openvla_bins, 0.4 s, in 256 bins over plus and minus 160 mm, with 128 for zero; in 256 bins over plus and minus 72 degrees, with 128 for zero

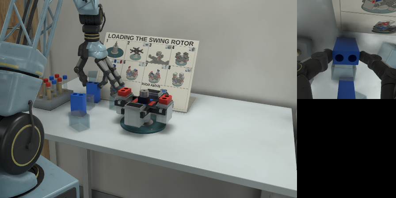R -229 -69 1360, -3 93 35, 96 13 -25, 46, tips 0 -37 175, 30 112 167, 0 32 178, -30 114 165. Base. Camera 514, 3 -93 -36

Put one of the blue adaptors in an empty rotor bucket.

128 119 124 128 128 128 53 128 128 128 128 127 128 128 128 128 128 120 133 128 128 128
